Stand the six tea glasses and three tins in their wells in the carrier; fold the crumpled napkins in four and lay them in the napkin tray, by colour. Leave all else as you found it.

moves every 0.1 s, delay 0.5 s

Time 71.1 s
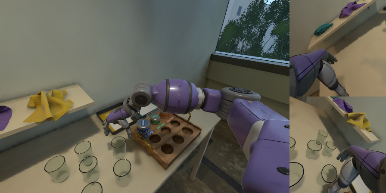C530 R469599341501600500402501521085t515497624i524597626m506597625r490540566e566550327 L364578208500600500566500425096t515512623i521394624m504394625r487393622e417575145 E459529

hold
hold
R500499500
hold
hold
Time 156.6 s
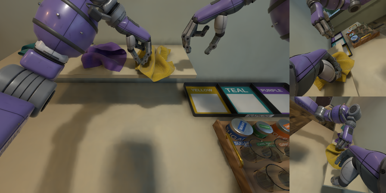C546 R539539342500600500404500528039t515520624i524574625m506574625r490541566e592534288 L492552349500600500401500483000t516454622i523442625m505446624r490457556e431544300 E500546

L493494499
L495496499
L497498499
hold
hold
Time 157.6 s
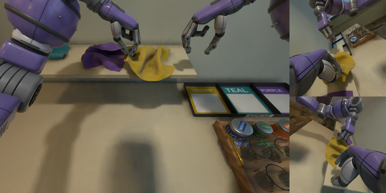C546 R540539342500600500404500528039t515520624i524574625m506574625r490541566e592534288 L483544347500600500401500483000t516454622i523442625m504446624r490457556e426540299 E500546

R479511508500486501500t500503500i500499500m500498500
R478511509501485501500t500509498i499496499m500495499r500500498
R479511508501485501500t500502500i500497500m500498500r500501500
R482512507500486501500t500505499i500497500m500497499r500501499
R485516506500491500500t500497501i500500501m500500501r500500501
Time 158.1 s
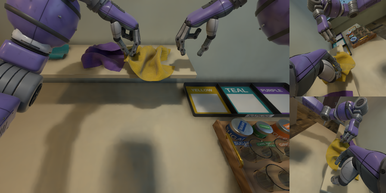C546 R533542344499600500401499513035t515522624i524572625m506572625r490540566e587535292 L483544347500600500401500483000t516454622i523442625m504446624r490457556e426540299 E500546

R488519504500495500500t500501500m500499500
R492519502t500506499i500497499m500497499r500500498
R495516501t500498501i500499500m500501501r500500501
R497512500m500502501r500500501
R499508499
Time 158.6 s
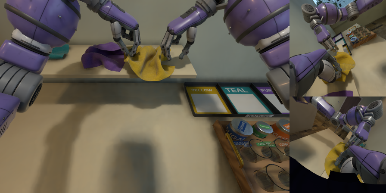C546 R524548348497600499401497489026t515528623i524569625m506568624r490541565e577535297 L483544347500600500401500483000t516454622i523442625m504446624r490457556e426540299 E500546

R500505499
hold
hold
hold
R499500501
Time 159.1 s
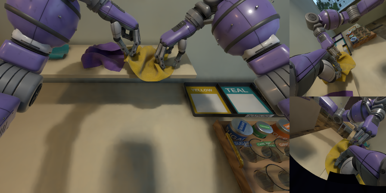C546 R520557349497600499401497486028t515525625i523569625m506569626r490540566e574540297 L483544347500600500401500483000t516454622i523442625m504446624r490457556e426540299 E500546

R498502501
R497503501
R498503500
R500503500
R500504500
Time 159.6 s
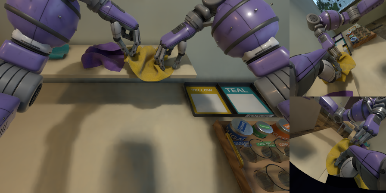C546 R520558349497600499401497486029t515525625i523569625m506569626r490540566e574541297 L483544347500600500401500483000t516454622i523442625m504446624r490457556e426540299 E500546

R500504500500500500500
hold
Rt500500499
hold
Rt500504499i500498499m500498499
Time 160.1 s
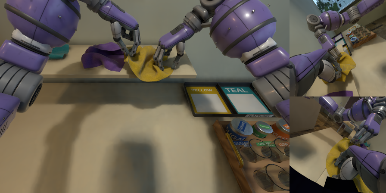C546 R519558349497600500401497486029t515525625i523569625m506569626r490540566e573541297 L483544347500600500401500483000t516454622i523442625m504446624r490457556e426540299 E500546

Rt501512498i500495499m500495498r500500498
Rt502521495i499490498m500490497r500500497
Rt503526491i499488496m499488495r500500497
R501502500t502516494i499491497m499492497r500500497
R501502500t498483505i501507502m500507503r500500503
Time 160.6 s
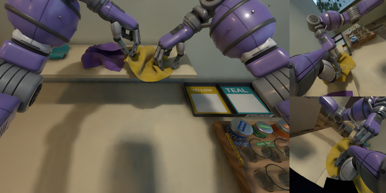C546 R519559349497600500401497486029t515525624i523568625m506569625r490540566e573541297 L483544347500600500401500483000t516454622i523442625m504446624r490457556e426540299 E500546

R500502500t498483507m501508505
R500503500t499491504i501505502m501503502r500500502
R500505501t499495503i501500502m500498502r500500501
hold
R501505500t499498502i500498501m500497501
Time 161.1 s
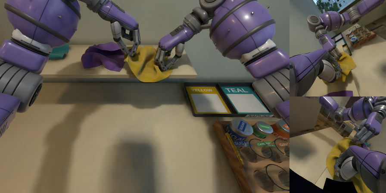C546 R519559349497600500401497486000t517548618i523557622m505557621r490540562e574541297 L483544347500600500401500483000t516454622i523442625m504446624r490457556e426540299 E500546

R501505500t499498501i499500500m500499500
R501504501t501509497i499495498m500495498r500500498
Rt502518492i499489496m500490495r500500497
Rt503524489i498487495m499488494r500500497
Rr500500497
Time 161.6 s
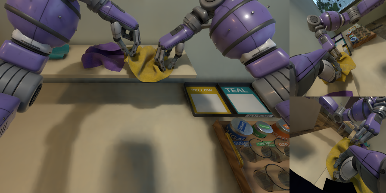C546 R519559349497600500401497486007t515538623i524560625m506559625r490540566e574541297 L483544347500600500401500483000t516454622i523442625m504446624r490457556e426540299 E500546

Ri498490496m499493496r500500497
R500500500t499492504i501501502m501501503r500500503
Rt499493504
Rt500495504i501499502m501500503r500500504
Rt500500502i500497501m500497501
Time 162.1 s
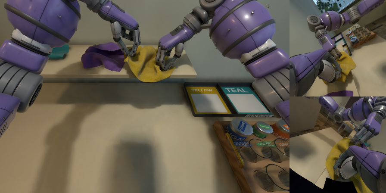C546 R519559349497600500401497486000t516548620i523555623m505552622r490540563e574541297 L483544347500600500401500483000t516454622i523442625m504446624r490457556e426540299 E500546

Rt500502501i500496500m500496500
Rt500504500i500494499m500495500
Rt500505499m500498499 L499500500
Rt501515494i498491497m499493496r500500498 L496500499
Rt502526488i495486494m499487492r500500497 L492500499
